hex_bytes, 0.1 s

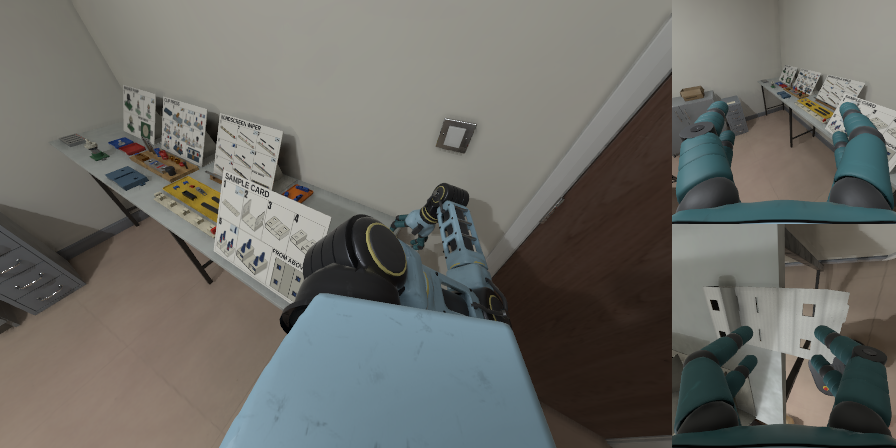R 224 559 512, -32 92 22, 77 38 -51, 63, tips 19 -40 131, 19 39 131, -19 40 131, -19 -40 131. L -421 124 -150, -48 7 88, 88 6 47, 112, tips 19 66 131, 19 -66 131, -19 -66 131, -19 66 131. Base. Head -80 44. Camera 641, 0 70 72, 100 0 0

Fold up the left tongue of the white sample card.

7FC8B57BB83D80680A6E3800800800800800800800800800800800800800800800800800800000800800800800800800800800800800800800800800800800800
